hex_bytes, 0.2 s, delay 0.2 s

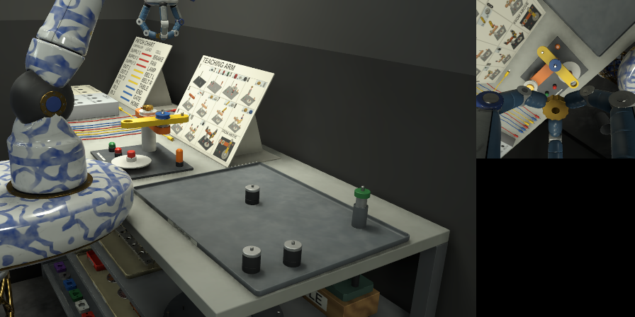R -198 141 1379, 0 100 0, -71 0 -70, 25, tips 0 -21 131, 18 10 130, -18 10 131. Base. Camera 499, 1 32 95, 100 -3 0

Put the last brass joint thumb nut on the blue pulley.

7FC7FAAB57FD7F958EECD800800800800800800800800800800800800
